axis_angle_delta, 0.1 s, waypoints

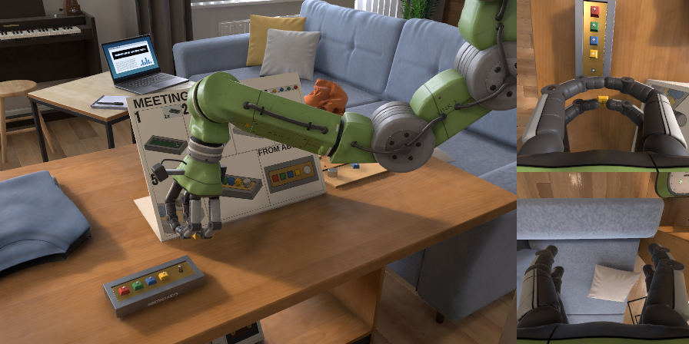R 387 -734 208, 0 0 -100, 0 100 0, 126, tips 18 -74 147, 18 74 147, -18 74 147, -18 -74 147. L 310 568 80, 0 28 -96, 100 4 1, 0, tips 18 7 130, 18 -5 130, -18 -13 131, -18 13 131. Base. Camera -363 841 574, 75 -48 -46, -53 -85 1

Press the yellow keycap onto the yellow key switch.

right position: 0.0 0.0 0.0; rotation: -0.92 -0.39 0.02 0.1
left position: -1.8 4.7 -1.0; rotation: -0.96 -0.20 0.20 1.6; thumb: 0.0 -0.2 -0.2; index: 0.0 0.6 -0.3; middle: 0.0 0.5 -0.3; ring: 0.0 -0.5 -0.3
base: 0.0 0.0 0.0
